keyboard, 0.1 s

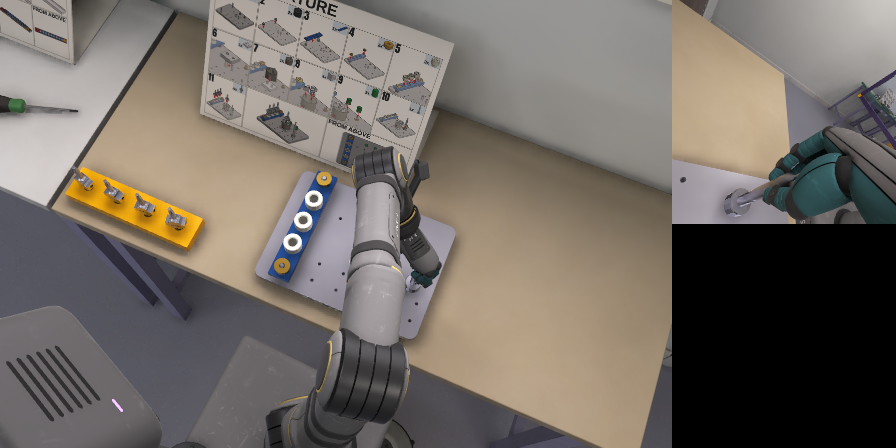R 137 1021 336, 0 100 1, 57 1 -82, 2, tips 14 32 104, 18 49 105, 4 44 104. Base. Camera 1126, 1 93 38, 100 -1 0

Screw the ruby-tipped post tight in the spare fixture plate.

> e3 x2
